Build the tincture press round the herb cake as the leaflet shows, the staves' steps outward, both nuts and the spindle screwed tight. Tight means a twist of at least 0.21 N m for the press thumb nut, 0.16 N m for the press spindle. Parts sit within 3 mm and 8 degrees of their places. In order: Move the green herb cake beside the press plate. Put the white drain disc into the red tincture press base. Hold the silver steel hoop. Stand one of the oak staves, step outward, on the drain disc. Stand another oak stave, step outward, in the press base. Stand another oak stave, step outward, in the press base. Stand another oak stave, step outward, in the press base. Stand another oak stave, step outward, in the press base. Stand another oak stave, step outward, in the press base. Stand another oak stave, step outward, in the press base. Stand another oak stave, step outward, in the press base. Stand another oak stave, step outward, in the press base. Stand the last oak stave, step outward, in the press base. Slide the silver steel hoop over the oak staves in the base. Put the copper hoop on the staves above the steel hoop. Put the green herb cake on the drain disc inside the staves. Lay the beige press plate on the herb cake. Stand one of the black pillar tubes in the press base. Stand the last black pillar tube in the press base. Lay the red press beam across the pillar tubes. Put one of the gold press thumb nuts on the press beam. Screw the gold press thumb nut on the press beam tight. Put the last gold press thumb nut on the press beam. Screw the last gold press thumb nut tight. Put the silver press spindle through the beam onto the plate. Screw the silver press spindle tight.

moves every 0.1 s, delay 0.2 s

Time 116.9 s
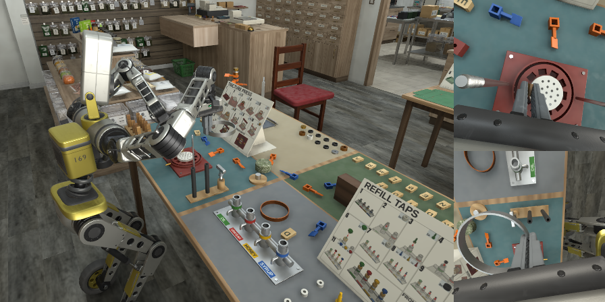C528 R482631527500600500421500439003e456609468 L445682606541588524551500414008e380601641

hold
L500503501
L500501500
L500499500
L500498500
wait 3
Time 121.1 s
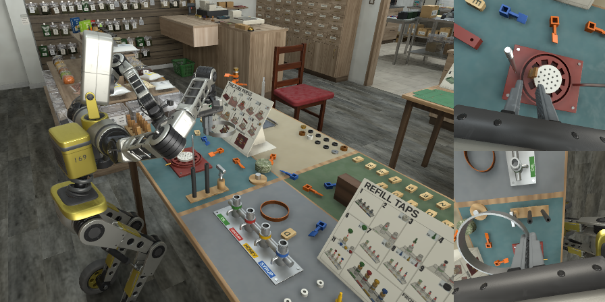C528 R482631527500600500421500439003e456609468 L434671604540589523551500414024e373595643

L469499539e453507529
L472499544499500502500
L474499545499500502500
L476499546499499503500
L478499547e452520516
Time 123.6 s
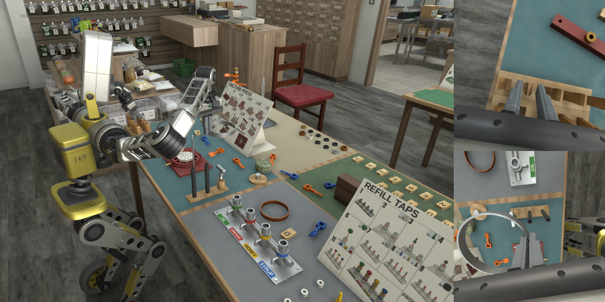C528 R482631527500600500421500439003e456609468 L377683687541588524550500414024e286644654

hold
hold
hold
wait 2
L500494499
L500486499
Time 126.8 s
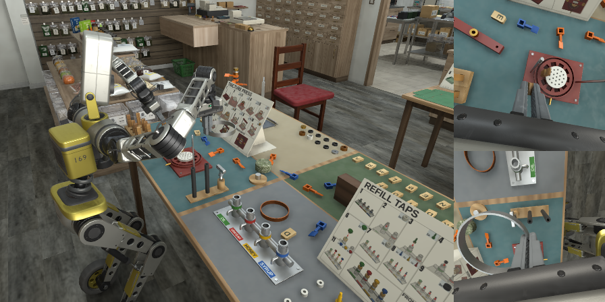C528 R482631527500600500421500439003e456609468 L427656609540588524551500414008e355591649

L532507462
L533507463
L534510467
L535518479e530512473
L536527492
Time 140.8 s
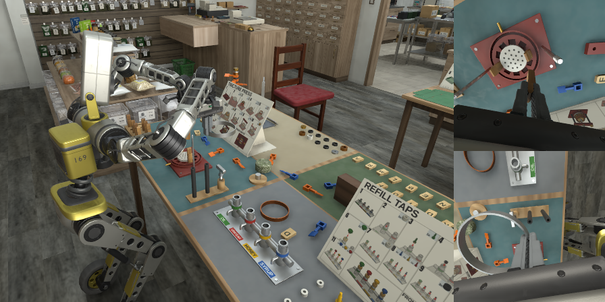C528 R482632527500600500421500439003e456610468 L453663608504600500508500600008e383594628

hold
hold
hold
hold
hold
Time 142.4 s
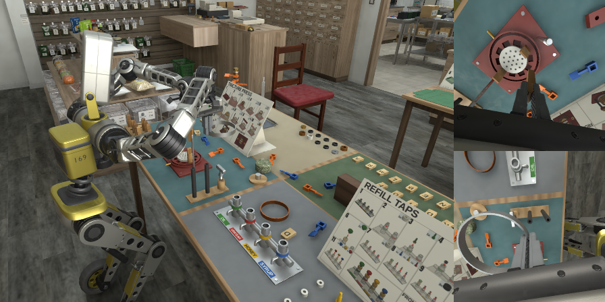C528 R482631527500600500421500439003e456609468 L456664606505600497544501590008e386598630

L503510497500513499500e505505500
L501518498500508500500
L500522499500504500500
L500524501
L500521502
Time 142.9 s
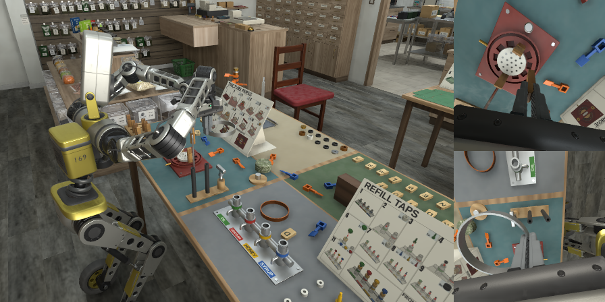C528 R482631527500600500421500439003e456609468 L458668605505600496565500576008e388602631

L500517500
L500512498
L500508498
hold
hold
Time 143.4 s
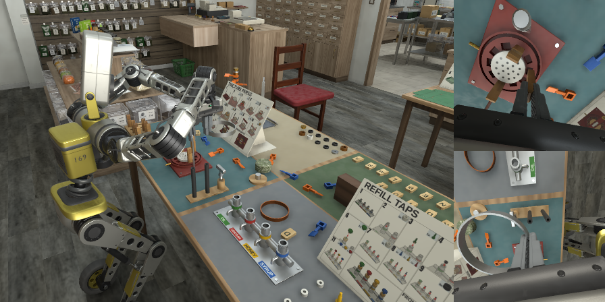C528 R482631527500600500421500439003e456609468 L458678605505600495566500575008e390606633

L500500500
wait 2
L499502499500501500500
L498504498
L499504498
L500504499
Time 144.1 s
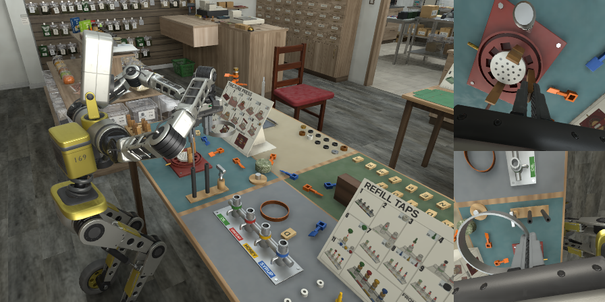C528 R482631527500600500421500439003e456609468 L458680605505600495567500574008e390606633

L501504500
L500503500
L500503499
L500504499
hold
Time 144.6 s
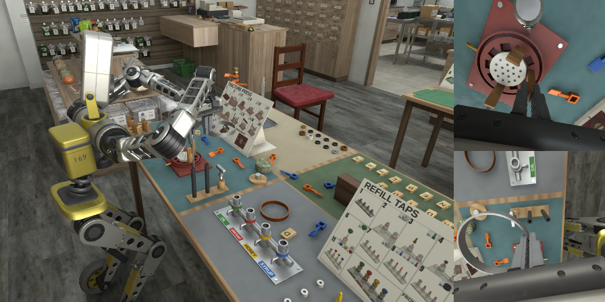C528 R482631527500600500421500439003e456609468 L458682604505600496567500574008e391607632

hold
L500500499
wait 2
L500503499
L500505499
L499506499
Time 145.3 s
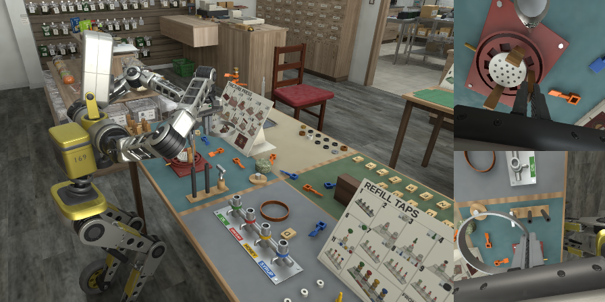C528 R482631527500600500421500439003e456609468 L458682604505600496567500574008e391607632

L499506499
hold
L499504499499500500500
hold
hold
L500503499499500501515
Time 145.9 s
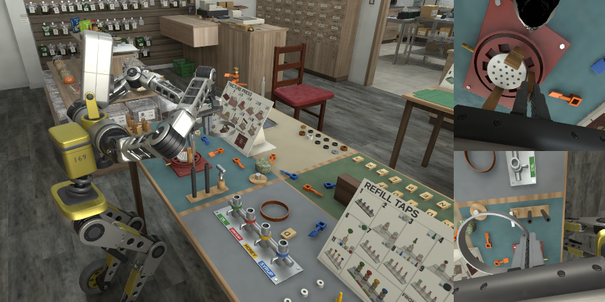C528 R482631527500600500421500439003e456609468 L458684604506600496567499574008e391608633

hold
hold
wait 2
L500494501
L500484501
L498469501e492484498
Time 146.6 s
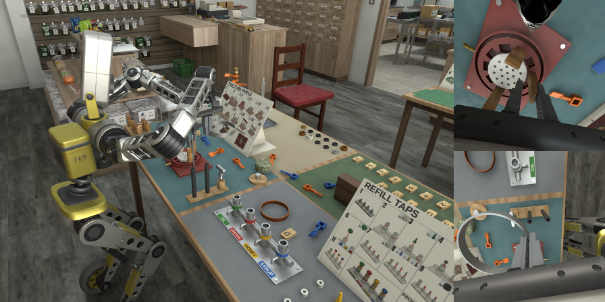C528 R482631527500600500421500439003e456609468 L458684604505600496567500574023e391608633

L493461499500501500500
L479465494501507501500
L465475489503514502500
L456480486503517503500
L453483487503518503500
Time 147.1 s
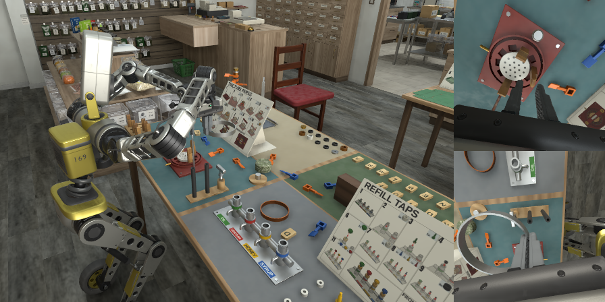C528 R482631527500600500421500439003e456609468 L454670603504600496570500572023e386600633

L458489499502518502500e474485512
L465494511501519501500
L470498520500519501500
L471500524500519501500
L471500526500519501500
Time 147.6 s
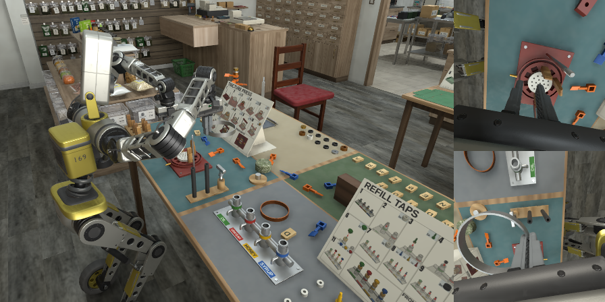C528 R482631527500600500421500439003e456609468 L432662601501600500589499545023e372592639

L471500528501519501500
L471501528500519500500e468508522
L472502527500519500500
L476504528500518500500
L481506529500518501500
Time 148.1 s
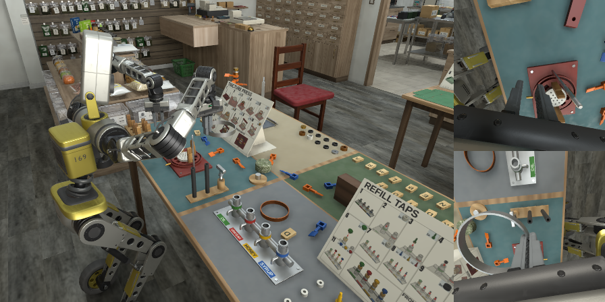C528 R482631527500600500421500439003e456609468 L417662614500600500599500512023e356595653

L485507530501519501500
L486508529501519500500
L486508529500519500500e477514511
L485508530500519500500
L485507530501519500500
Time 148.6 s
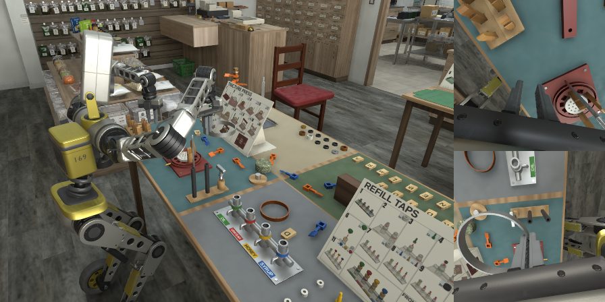C528 R482631527500600500421500439003e456609468 L407665630501600500597499477023e342604662

L485508529500519501500
L486508529500519501500
L486509529500518500500
L485508529501519500500
L485507529501519500500e479511501
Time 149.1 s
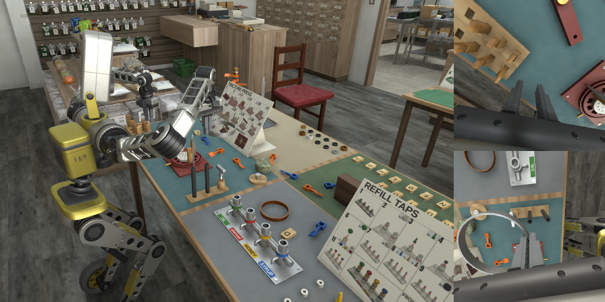C528 R482631527500600500421500439003e456609468 L399670645500600499584500445023e330613667

L486506530500519500500
L487506529500518500500
L488509525500516500500
L489513519501513500500
L493518511501507500500
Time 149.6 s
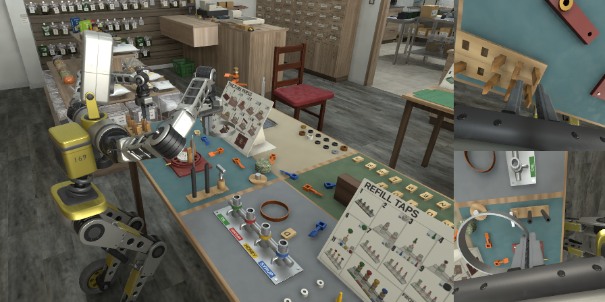C528 R482631527500600500421500439003e456609468 L391673661500600499560499420023e319620668

L497521504
L499519500
L499514499500500500500
L500507500
hold
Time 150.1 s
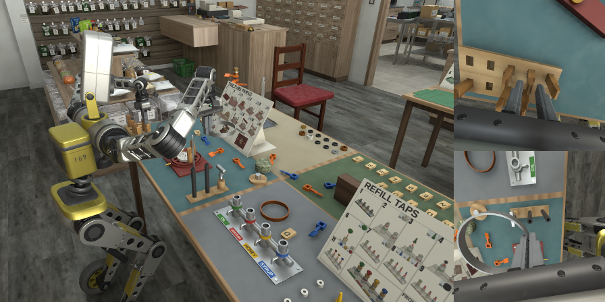C528 R482631527500600500421500439003e456609468 L388682666500600500550500414023e316625668

hold
hold
L500500500500500500477
hold
hold
hold
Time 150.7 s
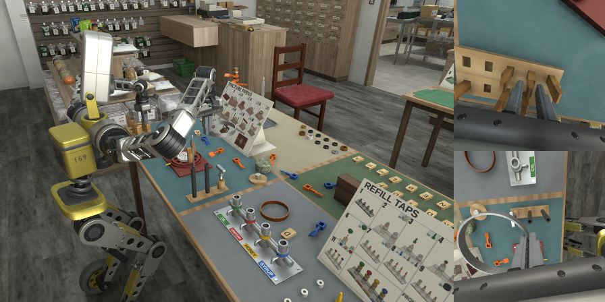C528 R482631527500600500421500439003e456609468 L388684666500600500550500414009e316625668

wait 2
L500494500
L501486500
L501474500e501488498
L501464500
L501457500
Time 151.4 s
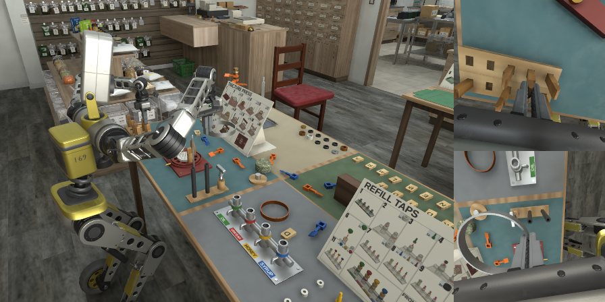C528 R482631527500600500421500439003e456609468 L388680666500600500550500414008e316625668

L501455499
L501459497500499500500
L502467494500497501500
L507481486500491501500e509485496
L511492478500485500500
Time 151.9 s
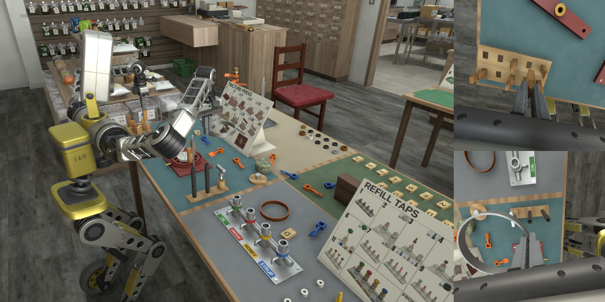C528 R482631527500600500421500439003e457609468 L388659665500600500551500414008e317617667

L514498474500482500500
L515500473500482500500
L515502473499482500500
L515502473499482499500
L516501470500481499500e519485494
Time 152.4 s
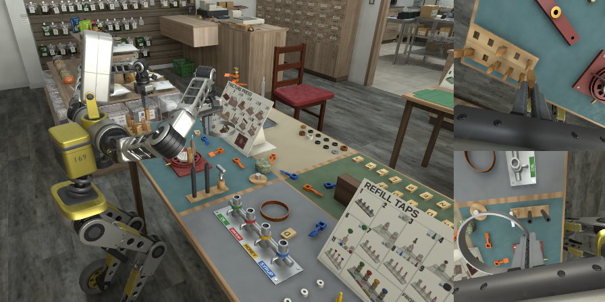C528 R482631527500600500421500439003e456609468 L395655653499600500573501432008e324611665

L518500467500481500500
L520499465500482500500
L522499464499482500500e529481488
L523499462499482500500
L524499461500481500500
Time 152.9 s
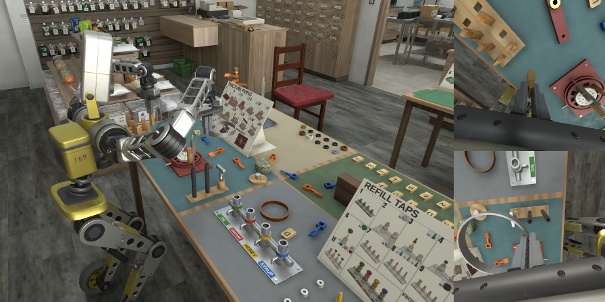C528 R482631527500600500421500439003e456609468 L405656636500600500592500460008e335603662

L524500461500481499500
L524500461500482499500e531484478
L525500463500483499500
L528499466500484500500
L535499469499487500500
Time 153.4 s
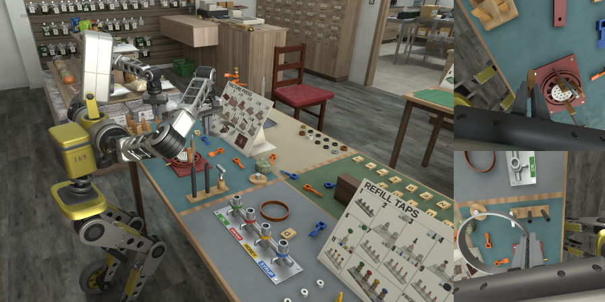C528 R482631527500600500421500439003e456609468 L417655616500600500600500493008e353594652

L541500472499490500500e539498471
L543501476500492499500
L542501480500493499500
L541500488500495499500
L539499495500497499500
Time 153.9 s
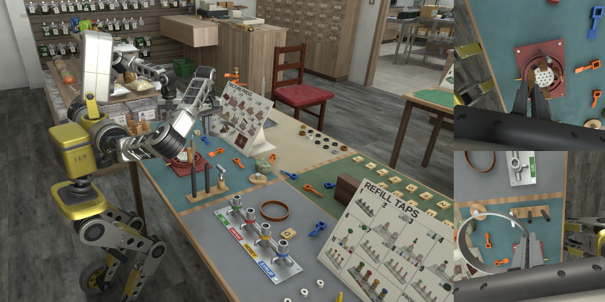C528 R482631527500600500421500439003e456609468 L437655601499600500599501514008e373591638

L539499497500497499500
L538499497500497500500
L531501497500498500500
L521502499
L511505500501499499500
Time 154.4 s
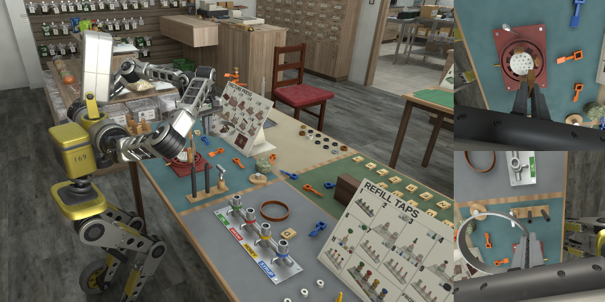C528 R482631527500600500421500439003e456609468 L458655598499600499598501520008e390599625

L504509500
L501516499
L500521500
L500526500e502506503
L500529499
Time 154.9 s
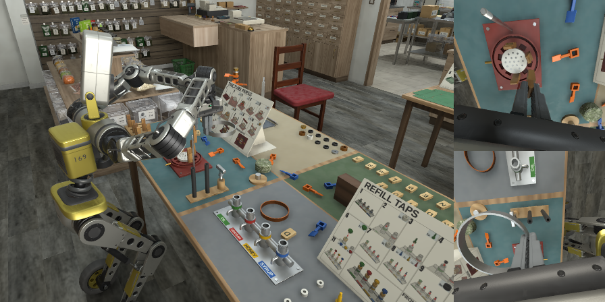C528 R482631527500600500421500439003e456609468 L462660597500600500598500521008e394603621

L499529499
L499525500
L499520501
L500515500
L500511500
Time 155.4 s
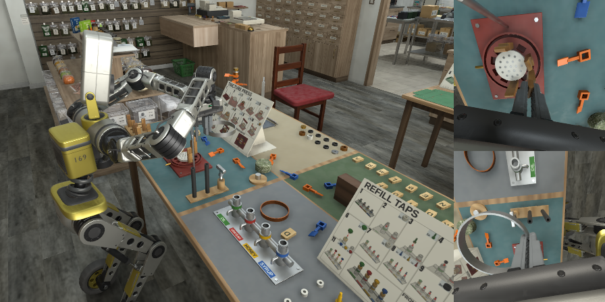C528 R482631527500600500421500439003e456609468 L462674597500600500598500521008e396608623

L499508501
hold
L500501500
hold
hold
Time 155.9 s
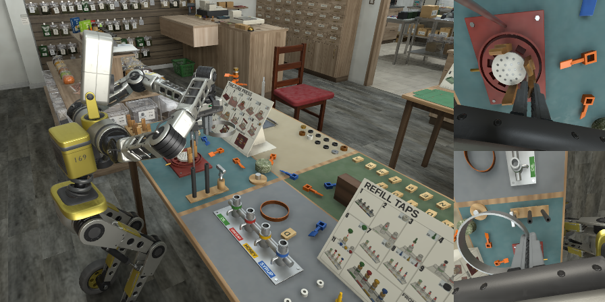C528 R482631527500600500421500439003e456609468 L462679597500600500598500521008e396610624

L500500501
L499501502
L500501502
L500501501
L500502500
L500503500
L500503500
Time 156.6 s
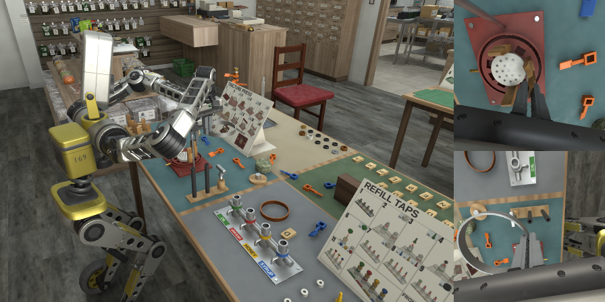C528 R482631527500600500421500439003e456609468 L462679598500600500598500521008e396610625

L500503500
hold
L500501499
hold
hold
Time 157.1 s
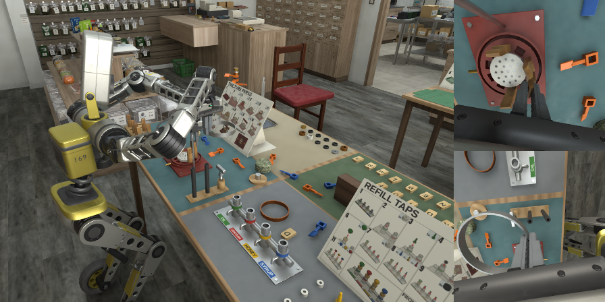C528 R482631527500600500421500439003e456609468 L462681598500600500598500521008e397611625

L499503500
L499505500
L500506501
L500504501
L500503501
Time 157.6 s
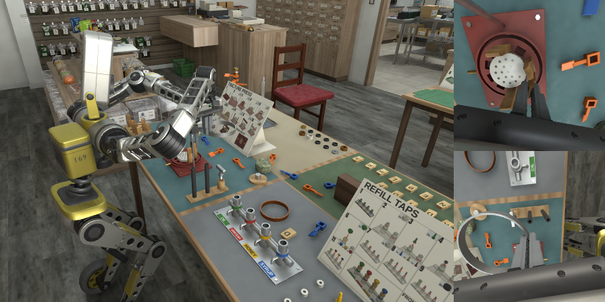C528 R482631527500600500421500439003e456609468 L462682598500600500598500521008e397611625

L500503501
hold
hold
L500502501500500500515
hold
hold
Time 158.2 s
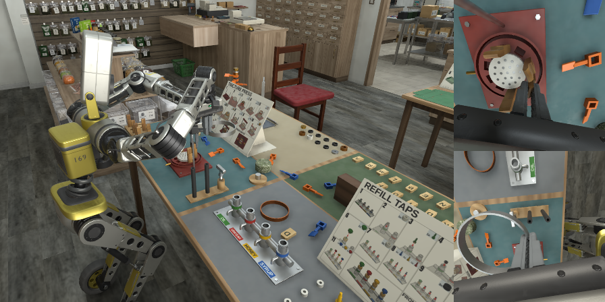C528 R482631527500600500421500439003e456609468 L462683598500600500598500521008e397612625

L500499500
hold
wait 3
L500492500
L500483500
L499470500
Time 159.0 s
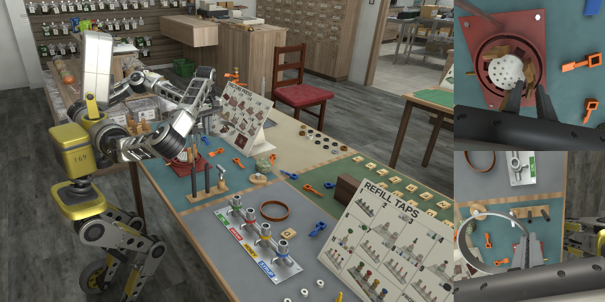C528 R482631527500600500421500439003e456609468 L462683598500600500598500521023e397612625

L495462499500501500500e491481497
L484465494500504500500
L471474488500508500500
L461481484500510500500
L456485485500511501500
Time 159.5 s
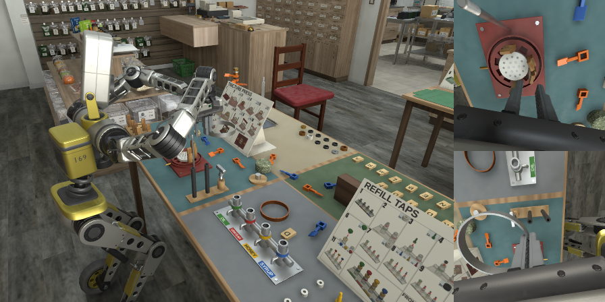C528 R482631527500600500421500439003e456609468 L459668597501600500598499519023e393604625

L457491496500512501500e473481518
L460496511500513500500
L463500524500513500500
L465502532500513501500
L466501536500513501500e465503532
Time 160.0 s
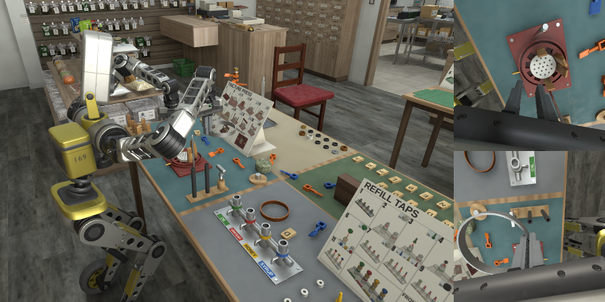C528 R482631527500600500421500439003e456609468 L438662594501600500600499498023e379593634

L466501537500513501500
L465502537500513501500
L465504536500513501500e459510527
L466505537500513501500
L467505538500514500500
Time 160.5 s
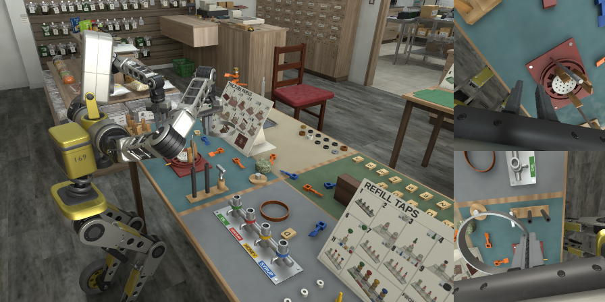C528 R482631527500600500421500439003e456609468 L419662612501600500597499474023e359596652

L468507539500515500500e457518520
L467508539501515501500
L467507538501515501500
L468508538500514501500
L468509538500514500500
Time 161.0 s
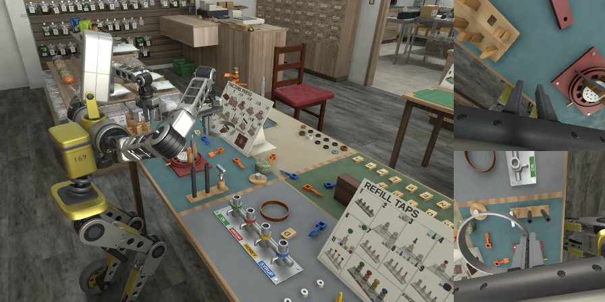C528 R482631527500600500421500439003e456609468 L401665632501600500586499450023e336604663

L469510538501515500500e459524502
L469509537501515500500
L470508536501515501500
L470508538500515501500
L472509539500514500500
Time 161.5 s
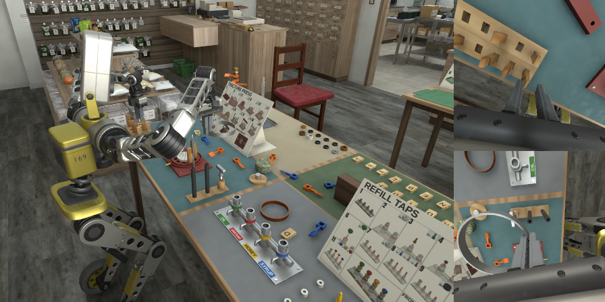C528 R482631527500600500421500439003e456609468 L384670652501600500570499428023e313619666

L476511532501512500500
L482515523501509501500
L490519512501505501500
L497522504
L501518500
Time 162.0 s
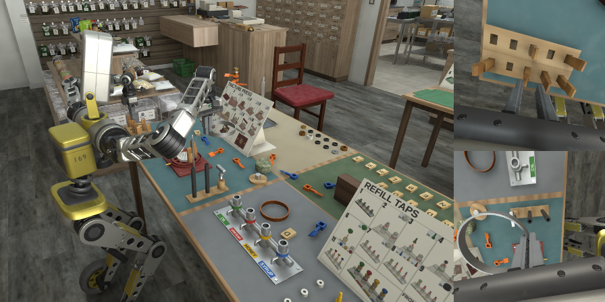C528 R482631527500600500421500439003e456609468 L371676669500600499551499414023e299631663

L501513500
L501506500
hold
hold
L500500500500500500477
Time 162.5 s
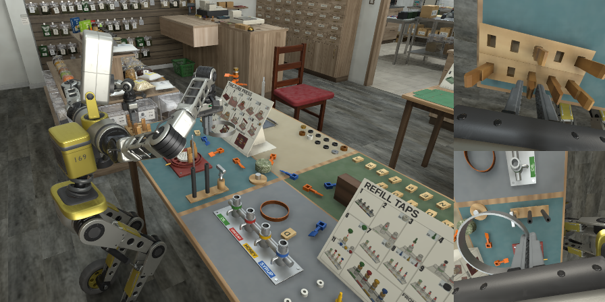C528 R482631527500600500421500439003e456609468 L370684670500600500550500413023e298633663

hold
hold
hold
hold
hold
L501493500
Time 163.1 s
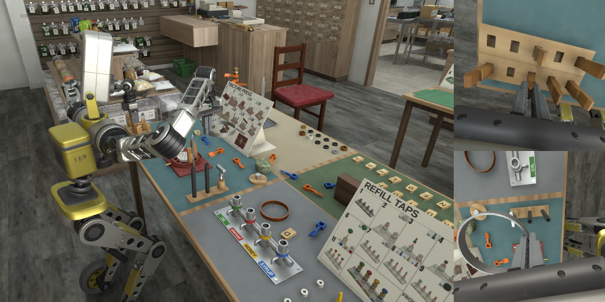C528 R482631527500600500421500439003e456609468 L370684670500600500550500413008e298633663

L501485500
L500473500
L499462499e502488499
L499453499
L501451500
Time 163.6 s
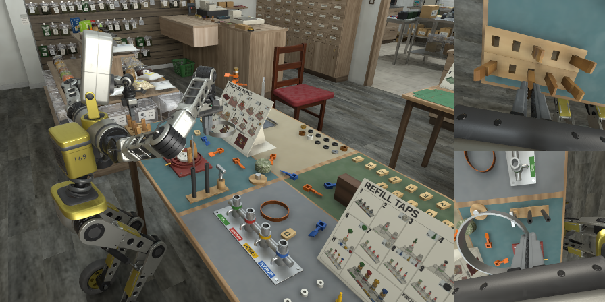C528 R482631527500600500421500439003e456609468 L370676670500600500550500414008e299632663

L505458497500499500500
L510469492500498500500
L522483482500495500500
L533495473500491500500e527474504
L540502467500490500500
